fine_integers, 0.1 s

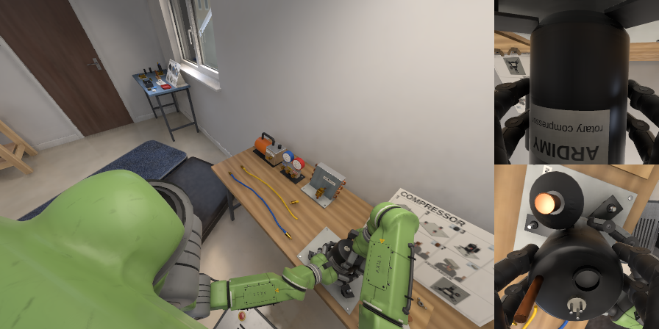R 493 -127 168, 1 -2 -100, -100 -8 0, 73, tips 19 -45 147, 18 44 147, -18 50 147, -18 -52 147. L 489 -118 97, 82 -48 -32, 51 86 -1, 88, tips 19 53 147, 18 -51 147, -18 -50 147, -18 53 147. Base. Camera 105 48 816, 57 44 -70, 61 -79 0
49270,-12718,16784,23022,-21192,312,7251,1931,-4497,14688,1842,4354,14710,-1842,5012,14703,-1842,-5229,14703,48929,-11817,9682,4982,18457,-3694,8817,1942,5348,14659,1842,-5068,14681,-1842,-4995,14703,-1842,5299,14701,0,0,0

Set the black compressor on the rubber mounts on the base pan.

49136,-12611,17298,23070,-21212,359,5783,1818,-2091,14275,1942,455,13680,-1842,442,13678,-1842,-682,13885,48771,-11834,9936,4948,18346,-3756,7334,1856,2328,14369,1842,-730,13872,-1842,-640,13861,-1842,987,14067,8,-12,-3
